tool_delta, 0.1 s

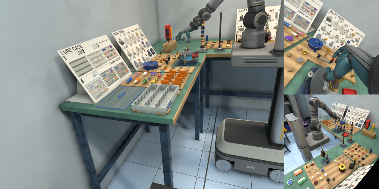R 238 277 1355, -23 96 -16, -85 -12 51, 23, tips 13 15 90, 13 64 91, 5 37 62. Base. Camera 1223, -5 42 91, 99 11 0

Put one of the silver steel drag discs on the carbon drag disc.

R523504523500498508499t500499500i500500500m500500499 B500500500
